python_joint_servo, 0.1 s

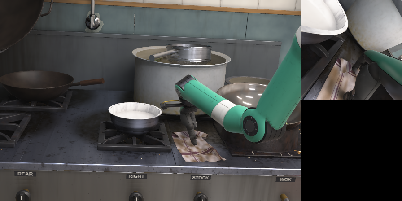R joints 18 20 78 -33 -73 28, 651 -293 820, -22 -20 -96, 66 -75 1, 51, tips 21 9 153, 21 106 154, 9 55 93. Camera -270 1067 1442, 62 -73 -29, -75 -66 6
arm.servo_j([0.307, 0.349, 1.359, -0.570, -1.274, 0.492])
arm.gripper.move(0.051)
arm.move_thumb(0.021, 0.009, 0.153)
arm.move_index(0.021, 0.106, 0.154)
arm.move_middle(0.009, 0.055, 0.093)

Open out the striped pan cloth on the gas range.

arm.servo_j([0.308, 0.346, 1.357, -0.578, -1.260, 0.500])
arm.gripper.move(0.056)
arm.move_thumb(0.023, 0.004, 0.153)
arm.move_index(0.022, 0.107, 0.154)
